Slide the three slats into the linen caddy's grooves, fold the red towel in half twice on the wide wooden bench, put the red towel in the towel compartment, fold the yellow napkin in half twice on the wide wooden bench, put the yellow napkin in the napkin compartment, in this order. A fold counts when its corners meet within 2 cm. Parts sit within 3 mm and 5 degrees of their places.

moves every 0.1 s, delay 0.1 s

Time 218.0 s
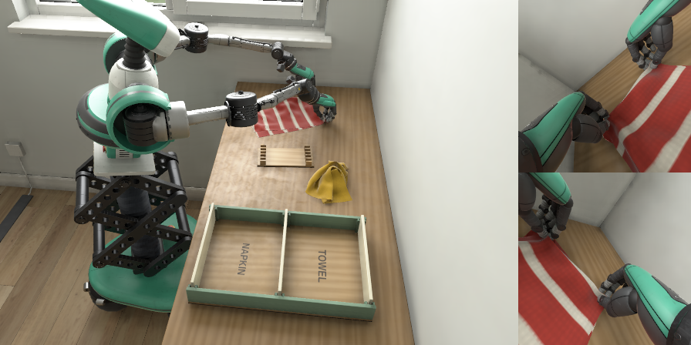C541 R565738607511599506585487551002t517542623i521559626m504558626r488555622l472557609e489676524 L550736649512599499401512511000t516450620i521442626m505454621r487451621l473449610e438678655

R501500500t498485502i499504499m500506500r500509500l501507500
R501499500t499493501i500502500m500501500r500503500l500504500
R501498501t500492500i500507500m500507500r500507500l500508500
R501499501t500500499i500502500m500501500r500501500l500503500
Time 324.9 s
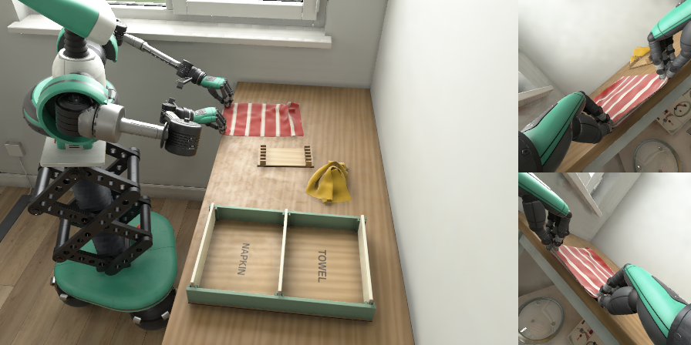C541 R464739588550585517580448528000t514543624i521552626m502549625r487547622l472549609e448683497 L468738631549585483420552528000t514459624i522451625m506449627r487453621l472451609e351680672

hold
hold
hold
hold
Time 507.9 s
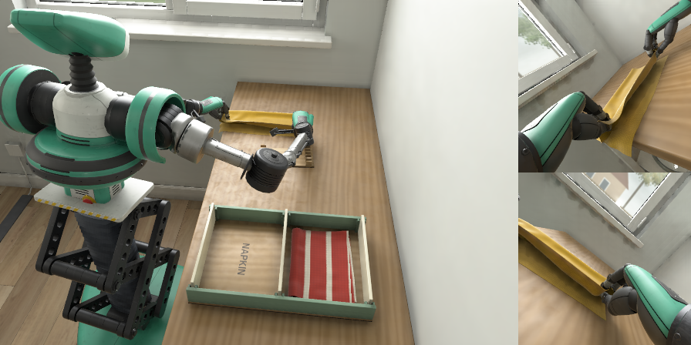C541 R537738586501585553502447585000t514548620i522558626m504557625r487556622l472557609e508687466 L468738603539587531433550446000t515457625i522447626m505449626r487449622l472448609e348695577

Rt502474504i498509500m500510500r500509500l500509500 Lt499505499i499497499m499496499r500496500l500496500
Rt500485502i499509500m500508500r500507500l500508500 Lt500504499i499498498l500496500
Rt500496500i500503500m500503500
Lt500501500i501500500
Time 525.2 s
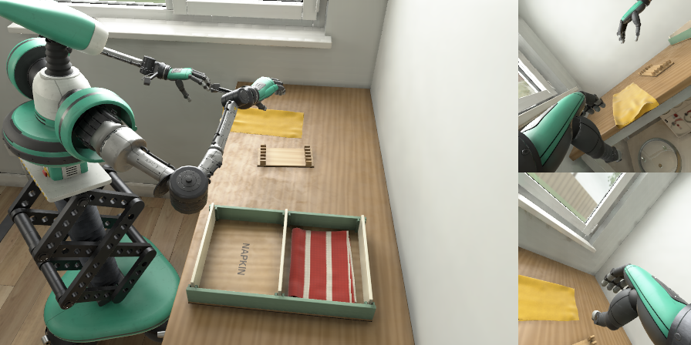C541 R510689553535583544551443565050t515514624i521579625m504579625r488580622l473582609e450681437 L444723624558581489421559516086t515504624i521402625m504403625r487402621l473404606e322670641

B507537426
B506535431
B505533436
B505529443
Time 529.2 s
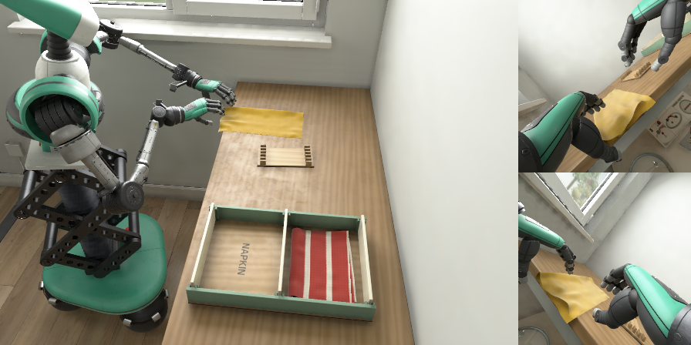C541 R459726589564570532563429532040t515520625i521574626m504576625r488576622l472578609e398729484 L463736621552581475427558535086t515504624i521402625m504403625r487402621l473404606e347681668

R492521529502500496500m500499500
R494514520502500497500
R496508511
R498504505
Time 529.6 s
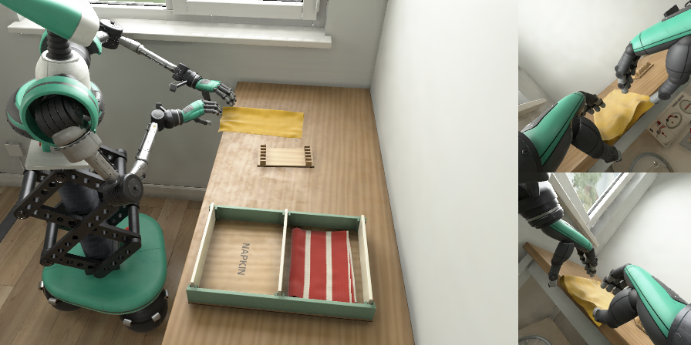C541 R456734599568566533559425529040t515519625i521574626m504575625r488575621l472577609e396730492 L464736621552581475427558535086t515504624i521402625m504403625r487402621l473404606e347681668

hold
hold
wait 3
R501500499
hold
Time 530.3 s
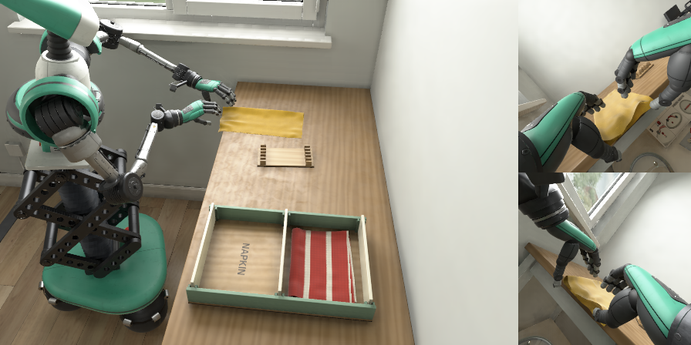C541 R456734600567566533559425529040t515519625i521574626m504575625r488575621l472577609e396730492 L463736621552581475427558535086t515504624i521402625m504403625r487402621l473404606e347681668

hold
hold
R501500500
R503501500
R505502501
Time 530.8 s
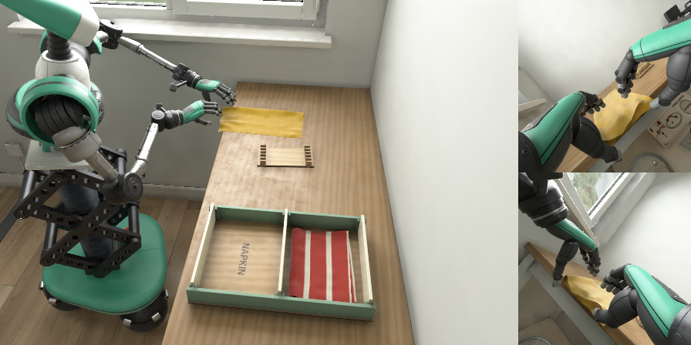C541 R457735600567566533559425529040t515519625i521574626m504575625r488575621l472577609e396730492 L463736621552581475427558535086t515504624i521402625m504403625r487402621l473404606e347681668

R507502502
R509503502
R510504501
R509504501
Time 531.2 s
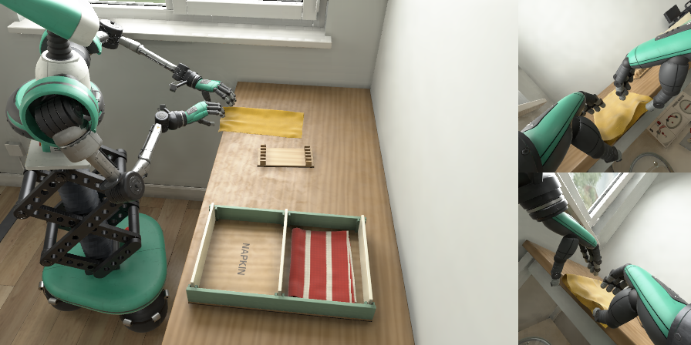C541 R461737601567566533559425529040t515519625i521574626m504575625r488575621l472577609e398729493 L464736621552581475427558535086t515504624i521402625m504403625r487402621l473404606e347681668

R508503501
R509500501
R510499500e507496501
R510497498
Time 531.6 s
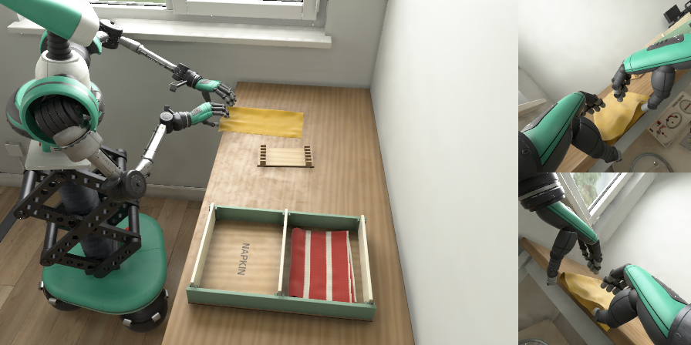C541 R465737601567566533559425529040t515519625i521574626m504575625r488575621l472577609e400728494 L463736621552581475427558535086t515504624i521402625m504403625r487402621l473404606e347681668

R509497497
R508497496
R507496495
R507496494
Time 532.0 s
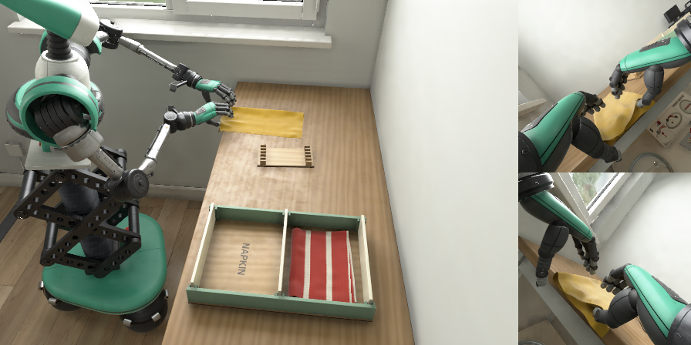C541 R468735599567566533559425529040t515519625i521574626m504575625r488575621l472577609e401727493 L464736621552581475427558535086t515504624i521402625m504403625r487402621l473404606e347681668

R507497494
R506498495
R504499497
hold
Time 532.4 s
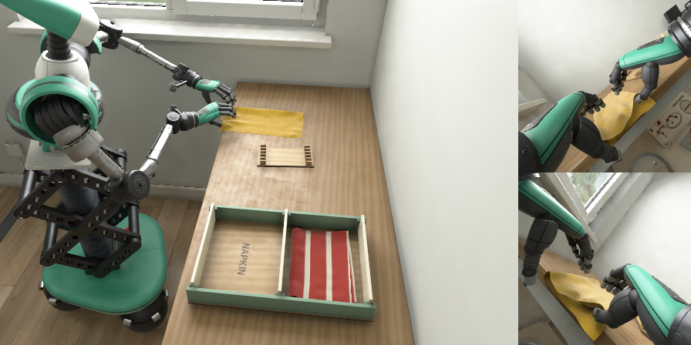C541 R471735598567566533559425529040t515519625i521574626m504575625r488575621l472577609e402727491 L464736621552581475427558535086t515504624i521402625m504403625r487402621l473404606e347681668

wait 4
R499500500
hold
hold
hold
R499500500t500502500i500499500r500495500l500495500
R499501500t501509498i500495499m500498499r500493500l500493500
R499502499t500502500i500497500m500498500r500499500l500499500
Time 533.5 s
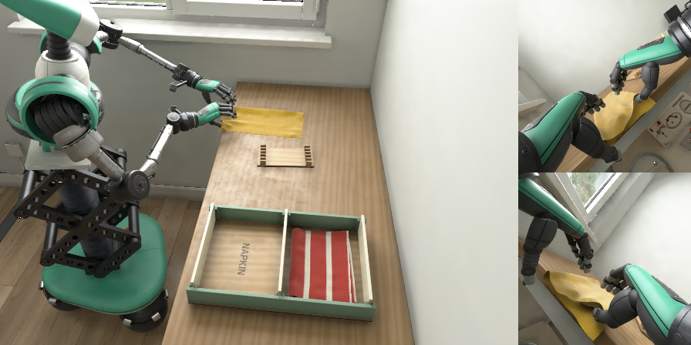C541 R470735598567566533559425529037t515521624i521573625m504574625r488571621l472573609e402727491 L464736621552581475427558535086t515504624i521402625m504403625r487402621l473404606e347681668

R499503499t500504500i500495500m500495500r500496500l500496500
R499502499t499502501r500496500l500496500
R499502498i500495500m500495500
R498502498t500504500i500495500m500495500r500495500l500495500
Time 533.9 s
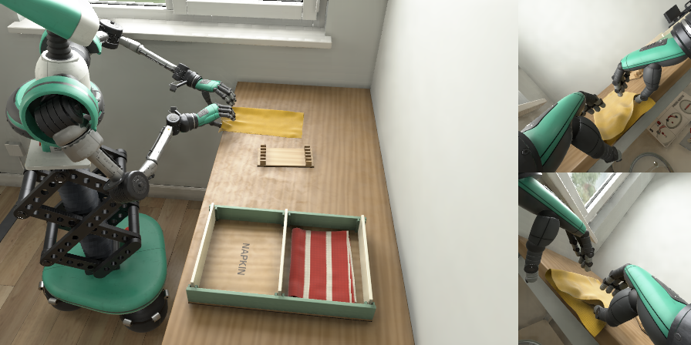C541 R470736597567566533559425529028t515526624i521568625m504569625r488567621l472569609e402727491 L464736621552581475427558535086t515504624i521402625m504403625r487402621l473404606e347681668

R498502499t500505500i500495500m500495500r500495500l500494500
R498503499t500505500i500495500m500495500
R498503499t500504500i500495500m500495500r500495500l500494500
R498502499t500505500i500495500m500495500r500495500
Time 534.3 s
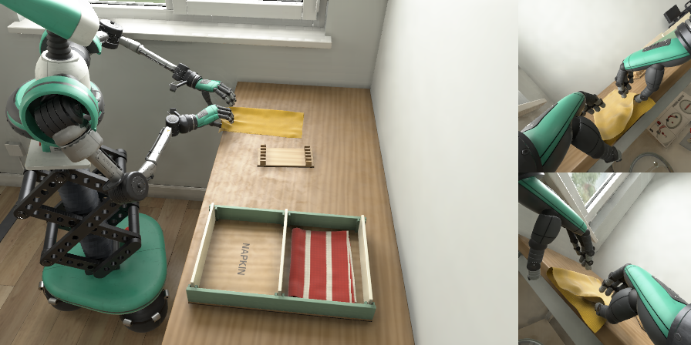C541 R469738597567566533559425529016t515531625i521561625m504563625r488562622l472562609e401728490 L464736621552581475427558535086t515504624i521402625m504403625r487402621l473404606e347681668

R498502499t500505500i500495500m500495500r500495500l500494500
R497502499t500505500i500495500m500495500r500495500l501494500
R498502499t500505500i500495500m500495500r500495500l501494500
R499501499t500505500i500494500m500495500r500495500l500494500
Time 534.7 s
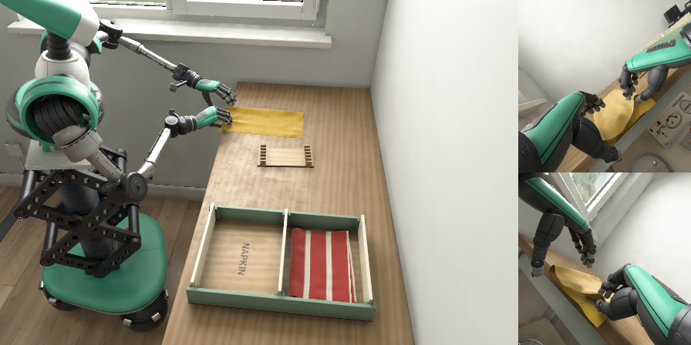C541 R468739596567566533559425529004t515537625i521555626m504557625r488555622l473555610e400728490 L464736621552581475427558535086t515504624i521402625m504403625r487402621l473404606e347681668

Rt500505500i500494500m500495500r500495500l500494500
Rt500505500i500494499m500495500r500495500
Rt500507499i500494498m500495499r500495500
Rt500508499i500494498m500494499
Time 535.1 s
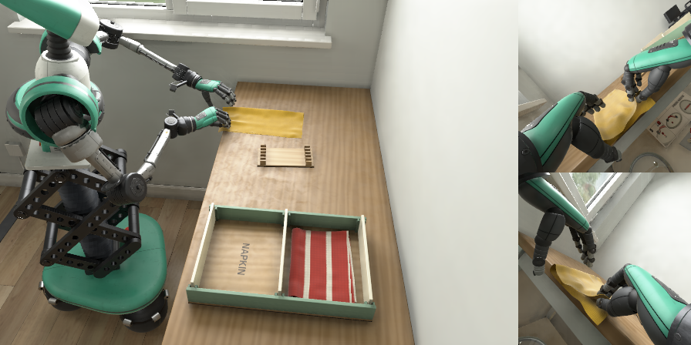C541 R468739596567566533559425529000t515538626i521553626m504552626r488549622l472550610e400728490 L464736621552581475427558535086t515504624i521402625m504403625r487402621l473404606e347681668

Rt501512496i499492497m500497498
Rt504527488i498484493m501493496
Rt506541477i497477489m501489494
Rt507543475i496475488m501488494
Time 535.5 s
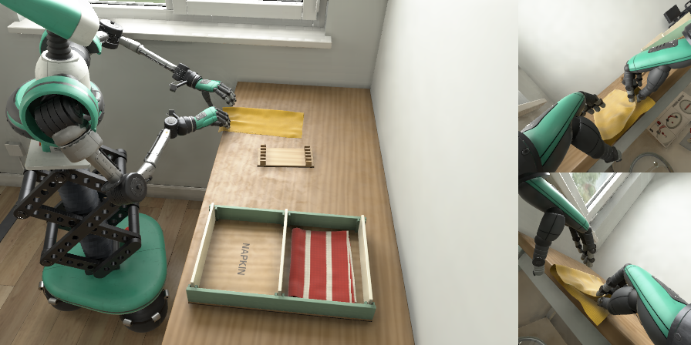C541 R468739596567566533559425529000t514543624i524549625m504551625r488547622l472549610e400728490 L464736621552581475427558535086t515504624i521402625m504403625r487402621l473404606e347681668

Ri494478489
Ri496477488
Rt508541476
hold
R499500500
R498499500
R497499500
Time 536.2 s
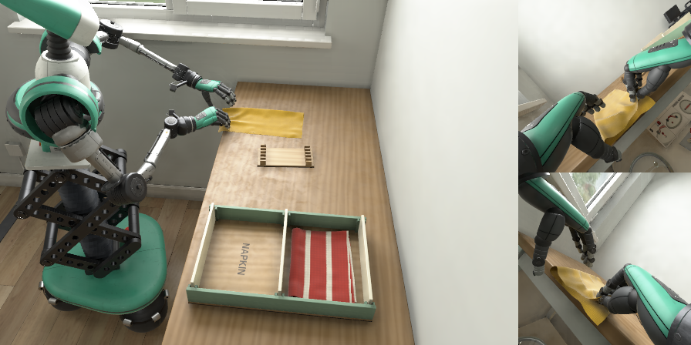C541 R468739596567566533559425529000t512544624i522548625m502551625r488547622l472549610e400728490 L464736621552581475427558535086t515504624i521402625m504403625r487402621l473404606e347681668

R497500500
R497501500
R497501500
R497500500
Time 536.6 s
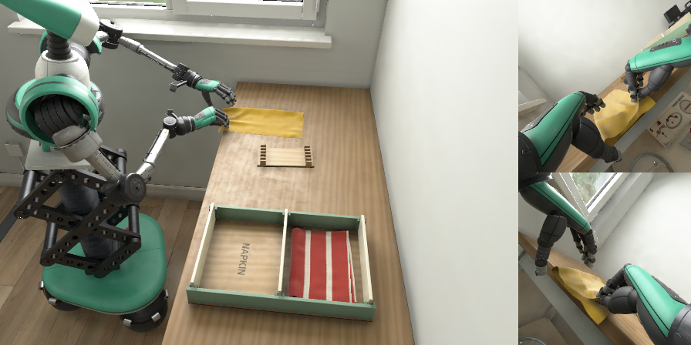C541 R466739596567566533559425529000t512544624i522548625m502551625r488547622l472549610e399729489 L464736621552581475427558535086t515504624i521402625m504403625r487402621l473404606e347681668

R497500501
hold
R499500500
R500498500t507533482i497483491m503491495r499502500l500502500
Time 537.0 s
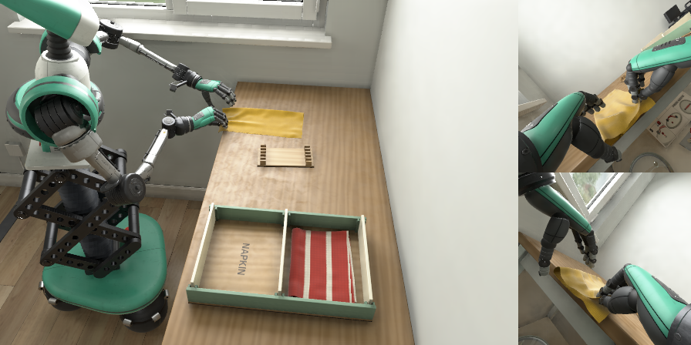C541 R466739597567566533559425529000t512544624i522548625m502551625r488547622l472549610e399729490 L464736621552581475427558535086t515504624i521402625m504403625r487402621l473404606e347681668

R502497500t505518493i498492497m502494498
R503496500t503497499i499508501m501504499r500508500l499510501
R503496501t503495501i499506501m500501500r500505500l500506500
R503496501t504492500i500509499m501505499r500508500l500508500e505498501
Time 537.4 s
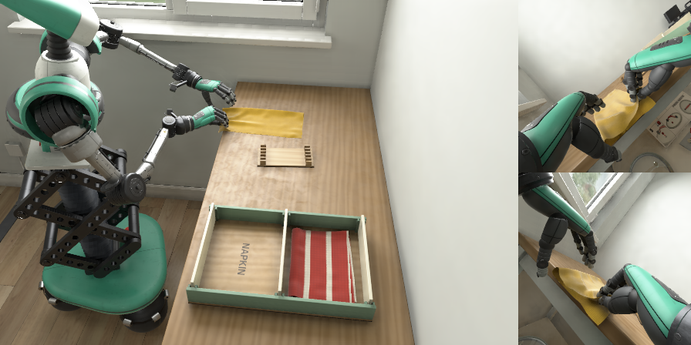C541 R467738597567566533559425529000t512541624i521551626m503554625r487553622l472557610e399728490 L464736621552581475427558535086t515504624i521402625m504403625r487402621l473404606e347681668

R503497502t504495500i500506499m501501500r500501500l501500499
R501498502t502494500i500512499m500506500r500506500l500505499
R498498501500500501500t500499500i500503500m500502500r500502500l500501500
R497499501t499495500i500505500m500507500r500508500l500507500
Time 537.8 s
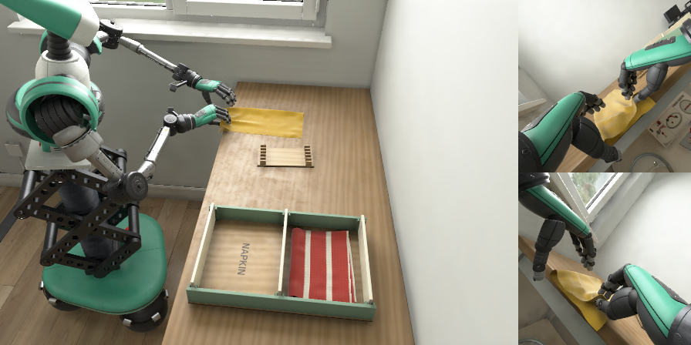C541 R467737598567566533560425529009t516535624i521560625m504557625r487557622l472559609e401728491 L464736621552581475427558535086t515504624i521402625m504403625r487402621l473404606e347681668

R497499501499500501500t499498500i500499500m500503500r500503500l500503500
R496499501498500502500t499493500i500506500m500508500r500508500l500508500
R494498502498500504500t500498500i500501500m500502500r500502500l500502500
R494498503498500504500t500494500i500506500m500506500r500506500l500507500
